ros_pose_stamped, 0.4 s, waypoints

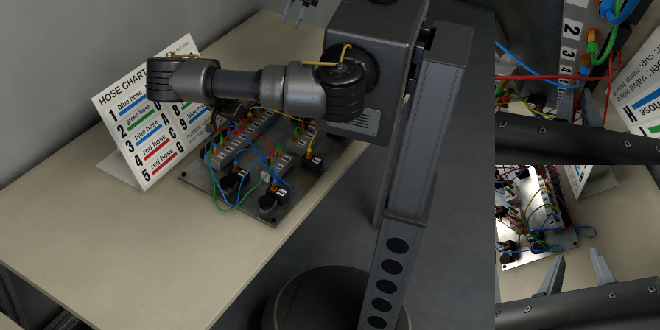R 384 -440 244, 20 54 -82, 94 -35 0, 40. L 427 -62 98, -12 -48 -87, 97 -24 0, 13. Base. Camera -114 1291 1232, 26 -70 -67, -93 -36 1
right_pose: {position: {x: 0.3836, y: -0.4405, z: 0.2442}, orientation: {x: -0.783, y: -0.545, z: -0.246, w: 0.174}}
right_gripper: {position: 0.0404}
left_pose: {position: {x: 0.4266, y: -0.0621, z: 0.0978}, orientation: {x: 0.760, y: 0.596, z: -0.204, w: 0.159}}
left_gripper: {position: 0.0134}
base: {forward: 0.0000, left: 0.0000, turn_left: 0.000}

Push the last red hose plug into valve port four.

right_pose: {position: {x: 0.3837, y: -0.4401, z: 0.2443}, orientation: {x: -0.783, y: -0.545, z: -0.246, w: 0.174}}
left_pose: {position: {x: 0.4193, y: -0.0603, z: 0.0890}, orientation: {x: 0.760, y: 0.596, z: -0.204, w: 0.159}}
left_gripper: {position: 0.0069}
